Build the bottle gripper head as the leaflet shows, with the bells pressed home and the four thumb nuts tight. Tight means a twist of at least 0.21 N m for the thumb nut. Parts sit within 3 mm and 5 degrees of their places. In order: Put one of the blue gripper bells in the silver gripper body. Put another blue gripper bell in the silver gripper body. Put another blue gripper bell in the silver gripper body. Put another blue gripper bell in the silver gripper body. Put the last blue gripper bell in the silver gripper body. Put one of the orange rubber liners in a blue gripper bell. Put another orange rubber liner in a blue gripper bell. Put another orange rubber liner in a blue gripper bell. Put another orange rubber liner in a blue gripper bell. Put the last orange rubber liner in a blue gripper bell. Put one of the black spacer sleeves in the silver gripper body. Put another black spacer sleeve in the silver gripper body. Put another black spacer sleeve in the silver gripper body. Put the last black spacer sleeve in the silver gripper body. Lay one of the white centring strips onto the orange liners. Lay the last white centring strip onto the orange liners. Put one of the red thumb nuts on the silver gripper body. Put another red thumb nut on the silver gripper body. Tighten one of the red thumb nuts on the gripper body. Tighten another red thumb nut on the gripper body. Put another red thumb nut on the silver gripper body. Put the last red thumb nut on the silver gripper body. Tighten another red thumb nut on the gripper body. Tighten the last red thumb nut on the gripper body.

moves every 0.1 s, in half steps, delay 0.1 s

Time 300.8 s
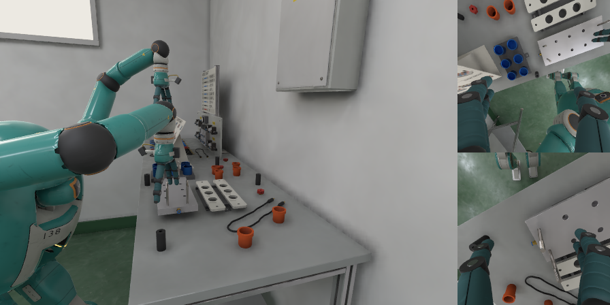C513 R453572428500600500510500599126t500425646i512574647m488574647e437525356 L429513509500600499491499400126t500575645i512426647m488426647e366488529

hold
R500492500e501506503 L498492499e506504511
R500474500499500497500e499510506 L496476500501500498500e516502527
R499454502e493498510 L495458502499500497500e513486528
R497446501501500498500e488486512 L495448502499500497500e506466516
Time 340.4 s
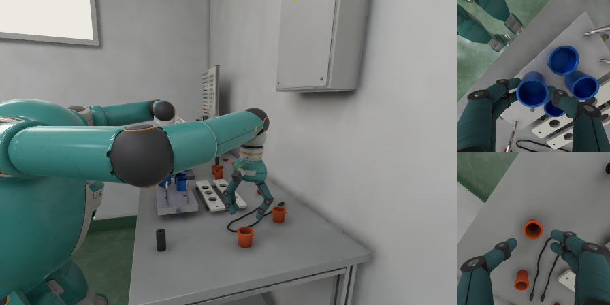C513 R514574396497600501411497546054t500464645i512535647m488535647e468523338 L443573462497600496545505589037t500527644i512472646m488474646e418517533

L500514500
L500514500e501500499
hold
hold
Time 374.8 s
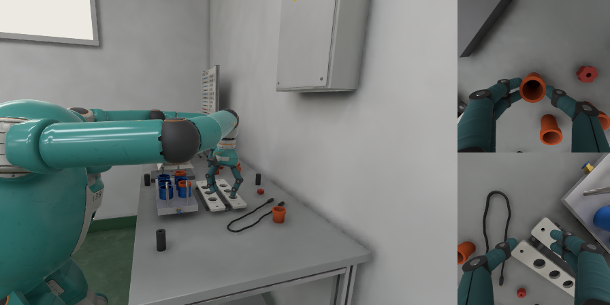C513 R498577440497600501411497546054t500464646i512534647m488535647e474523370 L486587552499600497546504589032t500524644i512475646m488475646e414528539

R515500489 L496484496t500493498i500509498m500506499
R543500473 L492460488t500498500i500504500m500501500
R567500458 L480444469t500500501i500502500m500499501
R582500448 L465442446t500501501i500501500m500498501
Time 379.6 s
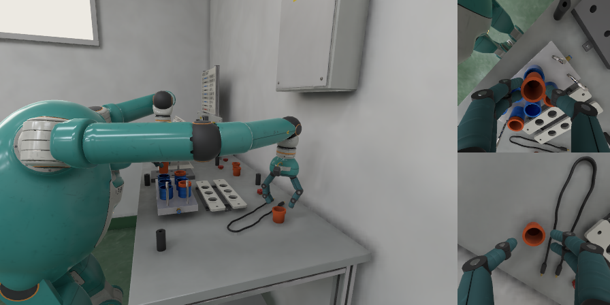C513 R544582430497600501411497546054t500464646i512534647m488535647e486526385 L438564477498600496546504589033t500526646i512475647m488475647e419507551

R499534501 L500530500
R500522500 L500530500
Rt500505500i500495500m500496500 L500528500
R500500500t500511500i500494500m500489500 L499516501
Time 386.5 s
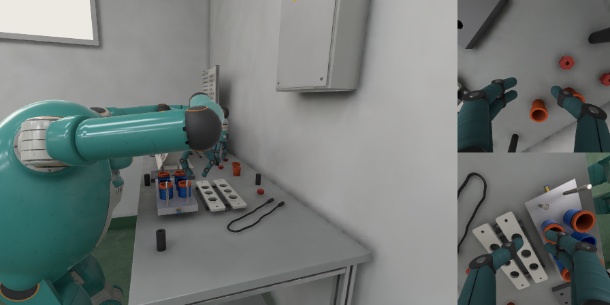C513 R477565449495600499400495504033t500475645i512525647m488525647e485518376 L492577555498600497546504589054t500537645i512465647m488465646e418521555

R573540507501466499500
R565540506501470499500
R552534504501476499500
R530520503501486499500
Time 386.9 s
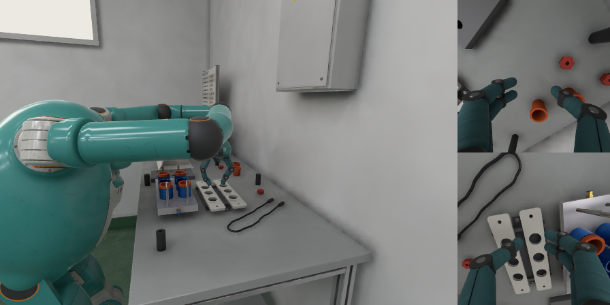C513 R493573450496600498402496479033t500475645i512525647m488525647e486523378 L492577555498600497546504589054t500537645i512465647m488465646e418522555

hold
R501500501
R500500500
hold
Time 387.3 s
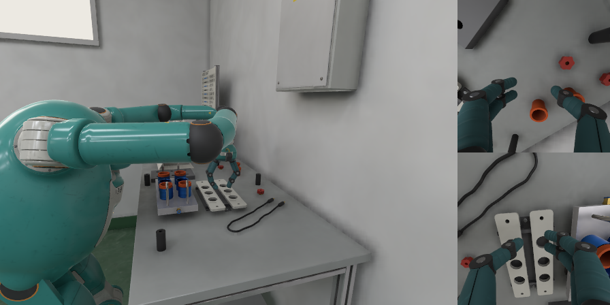C513 R497576451496600499404496473033t500475645i512525647m488525647e486525379 L492577555498600497546504589054t500537645i512465647m488465646e418521555

B499501494
B497504483
B494507471
B492510461
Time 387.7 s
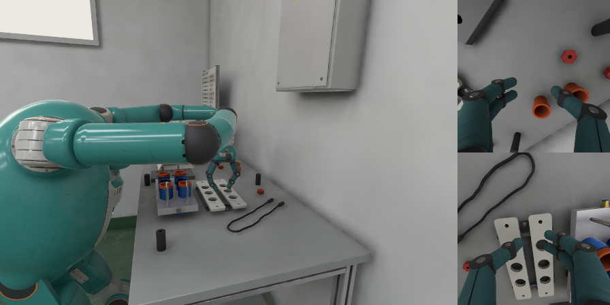C513 R496576447496600499403496476033t500475645i512525647m488525647e484525376 L495577552498600497549504587054t500537645i512465647m488465646e420521555

B491512451
B489514442
B488516435
B487517429
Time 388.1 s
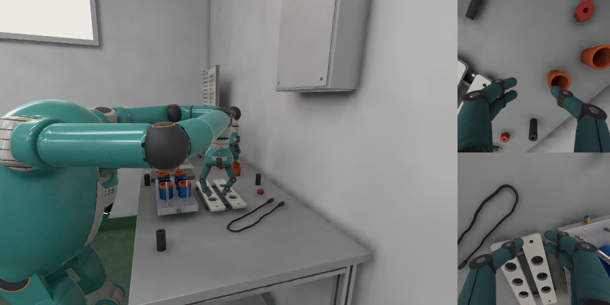C513 R491576432496600500400496492033t500475645i512525647m488525647e470525365 L507577535498600497562504578054t500537645i512465647m488465646e432521550

B487518426
B487519424
B487519424
B487518426
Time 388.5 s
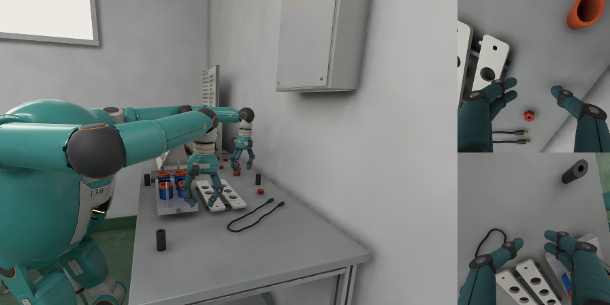C513 R481576411496600501401496515033t500475645i512525647m488525647e445525351 L519577509497600498578504562054t500537645i512465647m488465646e450521540

B487517430
B488515436
B489514443
B491512452
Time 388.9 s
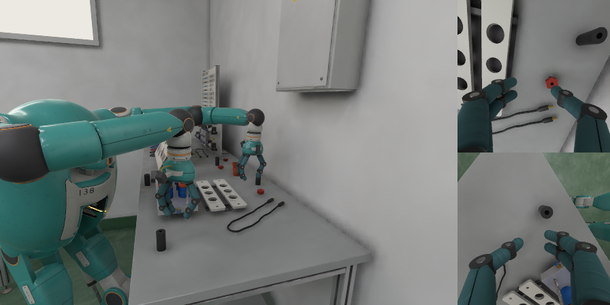C513 R467576395497600501407496535033t500475645i512525647m488525647e418525344 L525577482497600498590504544054t500537645i512465647m488465646e465521527

B493509461
B495506471
B497504484
hold
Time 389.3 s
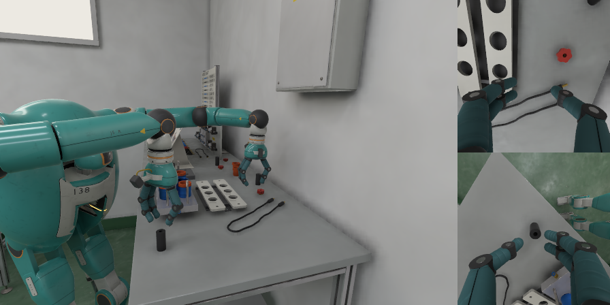C513 R459576388497600502411496545033t500475645i512525647m488525647e402525342 L526577468496600499594504534054t500537645i512465647m488465646e471521518

hold
hold
hold
hold
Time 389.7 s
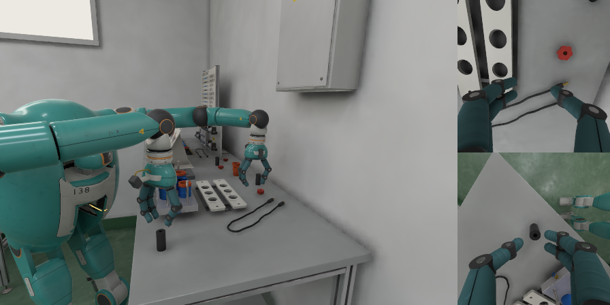C513 R459576388497600502411496546033t500475645i512525647m488525647e402525342 L526577468497600499594504534054t500537645i512465647m488465646e472521518

hold
L495500530500492500500
L492500562500484500500
L490498585500478500500
L487498597500474500500
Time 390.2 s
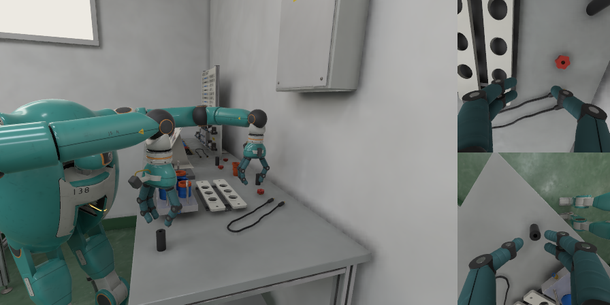C513 R459576388497600502411496546033t500475645i512525647m488525647e402525342 L525577474497600499592504540054t500537645i512465647m488465646e471521524

L487500601500474500500
L487498599500474500500
L487498599500474500500
L487498601500474502500
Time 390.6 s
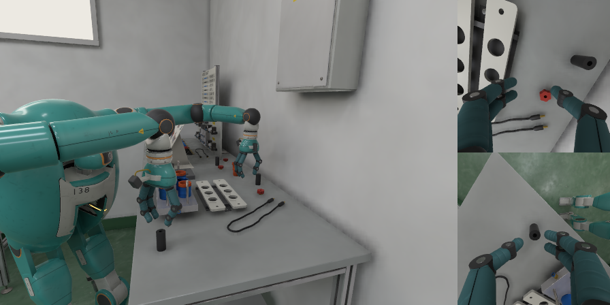C513 R458576388497600502411496546033t500475645i512525647m488525647e402525342 L522577496498600498582503557054t500537645i512465647m488465646e464519542

L487500601500474502500
L487500599500474500500
L487498599500474500500
L487498601500472500500
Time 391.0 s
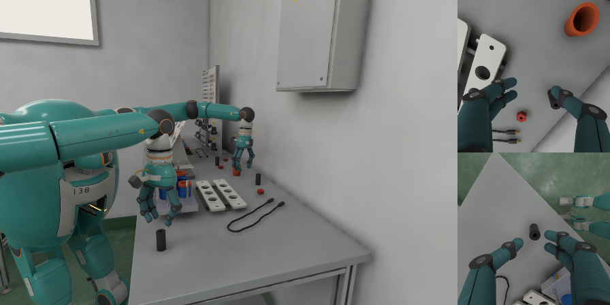C513 R458576388497600502411496546033t500475645i512525647m488525647e402525342 L518576521498600497567503574054t500537645i512465647m488465646e452515558

L485498601500472500500
L487498597500474500500
L490498585500478500500
L492500564500484500500
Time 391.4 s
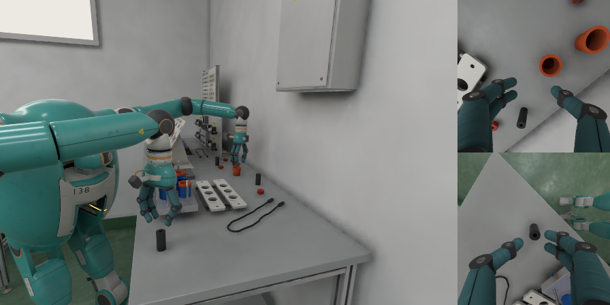C513 R458576388497600502411496546033t500475645i512525647m488525647e402525342 L515576540499600497552504585054t500537645i512465647m488465646e445512564

L495500536
hold
hold
hold
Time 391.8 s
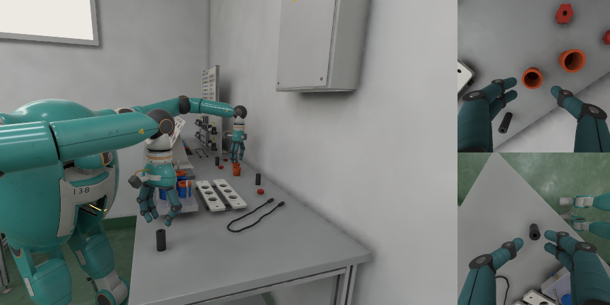C513 R458576388497600502411496546033t500475645i512525647m488525647e402525342 L514576549499600496546504589054t500537645i512465647m488465646e442511566

hold
L498514498
L498528496
L498534496
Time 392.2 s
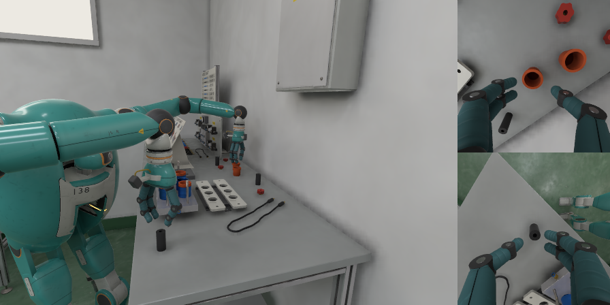C513 R458576388497600502411496546033t500475645i512525647m488525647e402525342 L514578549499600497546504589054t500537645i512465647m488465646e442512566

L498532496
L498534498
L500532500t500496500i500504500m500504500
L500520500t500489500i500511500m500511500
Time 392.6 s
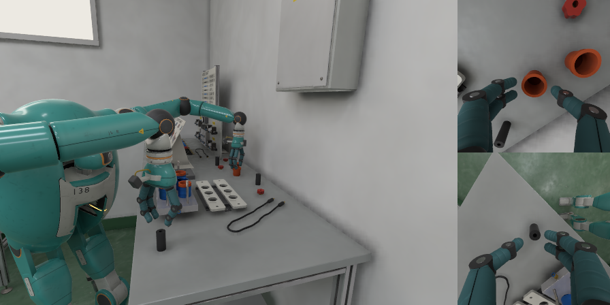C513 R458576388497600502411496546033t500475645i512525647m488525647e402525342 L513585548499600497546504589054t500537645i512465647m488465646e443513566

Lt500493499i500506499m500505499
Lt500498500i500502500m500502500
Lt500498500i500502500m500501500
Lt500486497i500511498m500510498
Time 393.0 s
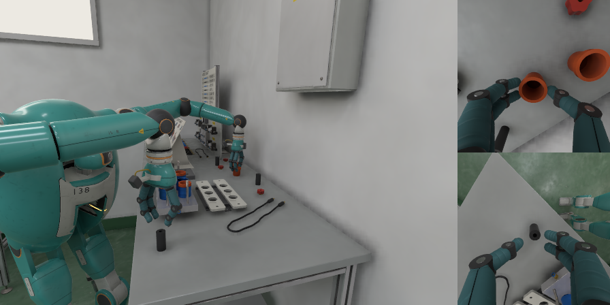C513 R458576388497600502411496546033t500475645i512525647m488525647e402525342 L513587548499600496546504589041t500530645i512471646m488472646e443514566

Lt500475492i500520495m500519495
Lt500471488i500524492m500522493
Lt500475490i500522493m500519494
L500496498t500480492i500519494m500517495
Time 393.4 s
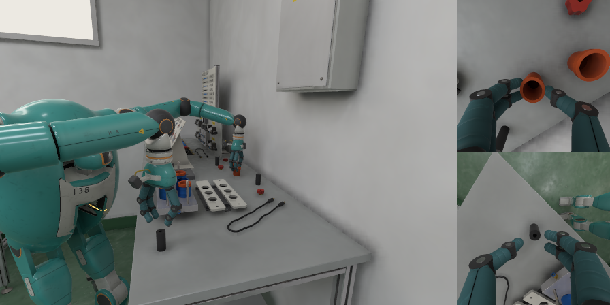C513 R458576388497600502411496546033t500475645i512525647m488525647e402525342 L513587548499600496546504589026t500521643i512477646m488479645e443514566

L495474491500502500500t500489497i500511497m500509498
L486450481500504500500t500495499i500506499m500504500
L470440457500512500500t500498500i500503499m500501500
L456444436500518502500t500499500i500502500m500500501
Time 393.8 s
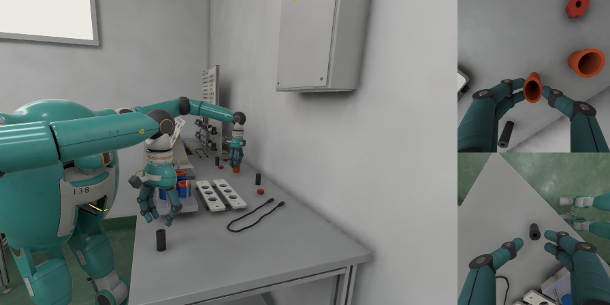C513 R459576388496600502411496546033t500475645i512525647m488525647e402525342 L512582546499600497547504588023t500520644i512479645m488481645e441512567

L449452425500520502500t500501500i500501500m500499500
L447460421500522500500t500501500i500501500m500498500
L443468418500522500500t500501500i500500499
L441474416500524502500t500501500i500499500m500498500
